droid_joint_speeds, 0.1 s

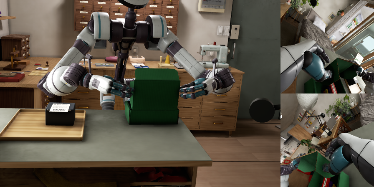R joints 61 38 -20 92 95 -51 39, 823 -169 1030, -6 97 -25, 100 4 -8, 28, tips 21 33 153, 30 82 154, 6 82 155. L joints 73 33 -32 80 105 -55 28, 852 83 1029, -26 -93 -24, -97 24 9, 28, tips 21 -34 153, 30 -82 154, 6 -82 155. Torso joints 435. Base. Camera 2173 -510 1361, -93 27 -24, 27 96 6

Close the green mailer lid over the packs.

[0.15, -0.15, -0.04, -0.22, 0.21, -0.25, -0.28, 0.76, 0.000, 0.000, 0.000, 0.000, 0.000, 0.000, 0.000, 0.000, 0.000, 0.10, -0.17, -0.01, -0.26, 0.16, -0.28, -0.26, 0.76, 0.000, 0.000, 0.000, 0.000, 0.000, 0.000, 0.000, 0.000, 0.000, 0.000, 0.000, 0.000, 0.00]
